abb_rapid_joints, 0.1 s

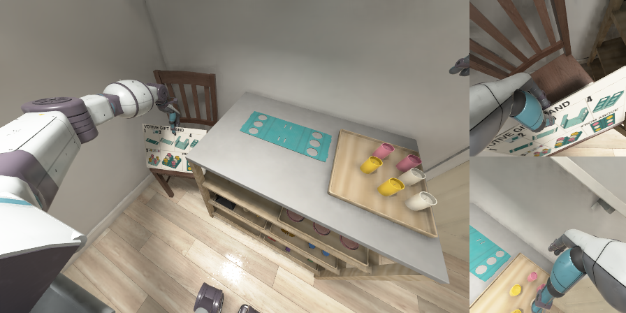R joints 102 59 -44 110 -113 96 -141, 724 -338 1208, 0 0 -100, 100 0 0, 119, tips 21 -13 152, 30 130 154, 6 130 155. L joints 91 55 -80 47 86 -63 8, 751 655 700, -47 -14 -87, -84 -23 49, 0, tips 22 -42 154, 30 -60 153, 6 -62 152. Torso joints 429. Base. Head 22 52. Camera 207 27 1375, 57 23 -79, 38 -93 0
T_ROB_R: MoveAbsJ [102.4,58.9,-43.6,109.6,-113.5,96.4,-141.3], vmax, fine, tool0;
T_ROB_R: g_MoveTo 119.0;
T_ROB_R: Set_thumb [21.3,-13.5,151.9];
T_ROB_R: Set_index [30.0,129.6,153.6];
T_ROB_R: Set_middle [5.7,130.3,154.5];
T_ROB_L: MoveAbsJ [91.0,55.0,-80.3,47.4,86.4,-63.1,7.7], vmax, fine, tool0;
T_ROB_L: g_MoveTo 0.0;
T_ROB_L: Set_thumb [21.7,-42.1,154.0];
T_ROB_L: Set_index [29.9,-60.0,153.2];
T_ROB_L: Set_middle [5.9,-62.2,151.8];
Set_torso [429.1];
Set_base [0.0,0.0,0.0];
Set_head [22.0,52.1];

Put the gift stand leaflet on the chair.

T_ROB_R: MoveAbsJ [102.5,58.8,-43.7,109.4,-113.5,96.4,-141.3], vmax, fine, tool0;
T_ROB_L: MoveAbsJ [90.7,55.0,-80.3,47.6,86.3,-62.3,7.8], vmax, fine, tool0;
T_ROB_L: Set_thumb [22.1,-42.3,153.6];
T_ROB_L: Set_index [31.5,-60.4,153.1];
T_ROB_L: Set_middle [5.9,-63.2,151.8];
Set_base [-0.2,0.1,0.0];
Set_head [21.9,52.0];
